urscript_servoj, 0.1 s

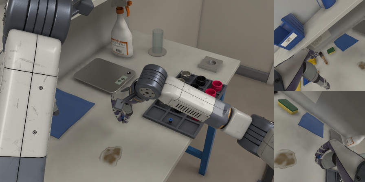R joints 37 48 -21 94 39 -80 28, 621 -403 68, 1 0 -100, 98 -21 1, 4, tips 15 36 124, 24 55 125, 7 56 126, -10 42 59, -22 41 53. L joints 94 -17 -40 57 27 -110 46, 614 -116 368, 0 0 -100, -100 0 0, 96, tips 15 12 123, 21 -106 124, 4 -106 125, -13 -107 122, -28 -104 102. Torso joints 679. Camera 228 105 709, 43 -64 -64, -84 -54 -2
servoj([0.6521, 0.8385, -0.3607, 1.6410, 0.6751, -1.4030, 0.4869]) # right
rq_move(245) # right
set_thumb([0.015, 0.036, 0.124]) # right
set_index([0.024, 0.055, 0.125]) # right
set_middle([0.007, 0.056, 0.126]) # right
set_ring([-0.010, 0.042, 0.059]) # right
set_little([-0.022, 0.041, 0.053]) # right
servoj([1.6434, -0.2946, -0.7042, 0.9944, 0.4688, -1.9172, 0.8052]) # left
rq_move(0) # left
set_thumb([0.015, 0.012, 0.123]) # left
set_index([0.021, -0.106, 0.124]) # left
set_middle([0.004, -0.106, 0.125]) # left
set_ring([-0.013, -0.107, 0.122]) # left
set_little([-0.028, -0.104, 0.102]) # left
set_torso([0.679])

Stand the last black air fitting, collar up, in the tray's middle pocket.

servoj([0.5151, 0.9662, -0.2541, 1.7016, 0.7789, -1.3556, 0.4553]) # right
rq_move(255) # right
set_thumb([0.015, 0.041, 0.122]) # right
set_index([0.023, 0.053, 0.124]) # right
set_middle([0.006, 0.052, 0.124]) # right
set_little([-0.022, 0.040, 0.054]) # right
servoj([1.6436, -0.2949, -0.7049, 0.9949, 0.4685, -1.9181, 0.8054]) # left
